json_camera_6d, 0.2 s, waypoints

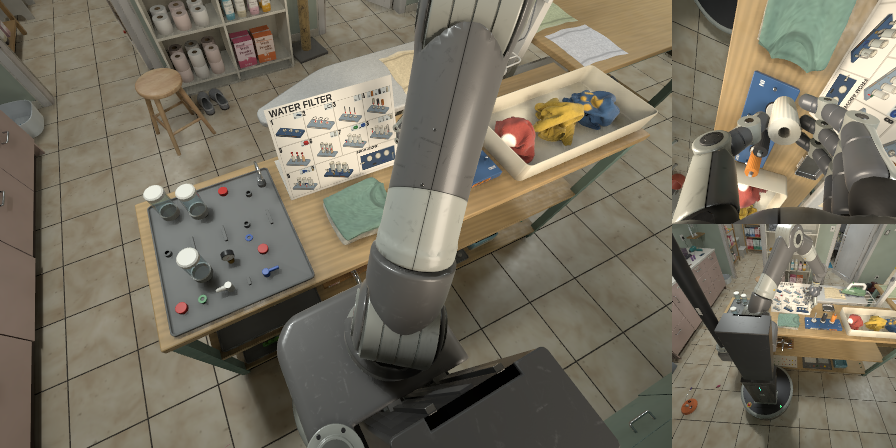R 237 -230 908, 0 51 86, -71 -61 36, 39, tips 0 -31 176, 30 27 178, 0 31 178, -30 28 178. Base. Head -26 60. Camera 895, 0 -50 -87
{"arm": {"position": [0.237, -0.230, 0.908], "rotation": [-0.706, 0.606, -0.366, -0.708, -0.607, 0.361], "gripper": 0.039, "thumb": [0.000, -0.031, 0.176], "index": [0.030, 0.027, 0.178], "middle": [0.000, 0.031, 0.178], "ring": [-0.030, 0.028, 0.178]}, "base": [0.000, 0.000, 0.000], "head": [-0.454, 1.046]}

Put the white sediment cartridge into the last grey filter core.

{"arm": {"position": [0.286, -0.243, 0.926], "rotation": [-0.706, 0.611, -0.358, -0.708, -0.608, 0.359], "gripper": 0.024, "thumb": [0.000, -0.030, 0.176], "index": [0.030, 0.028, 0.178], "middle": [0.000, 0.028, 0.178], "ring": [-0.030, 0.028, 0.178]}, "base": [0.000, 0.000, -0.001], "head": [-0.453, 1.046]}
